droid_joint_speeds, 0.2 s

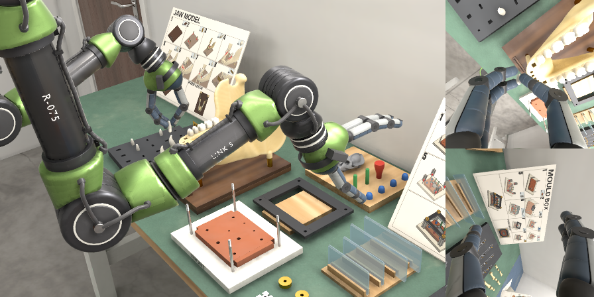R joints 12 -2 115 -3 -91 -5, 586 -334 261, 86 -18 -48, 49 -1 87, 126, tips 0 -75 146, 12 74 147, -12 74 147. L joints 5 -7 116 27 -80 138, 465 203 188, 0 1 -100, 76 -65 0, 1, tips 0 8 144, 12 -12 146, -12 -9 144. Torso joints 827. Base. Camera -93 -938 809, 45 74 -49, 82 -57 -10

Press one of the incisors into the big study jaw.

[0.00, 0.00, 0.00, 0.00, 0.00, 0.00, 0.00, 0.000, 0.000, 0.000, 0.000, 0.000, 0.000, 0.000, 0.000, 0.000, -0.32, 0.12, -0.11, -0.14, 0.10, 0.24, 1.00, 0.000, 0.000, 0.000, 0.000, 0.000, 0.000, 0.000, 0.000, 0.000, 0.000, 0.000, 0.000, 0.00]
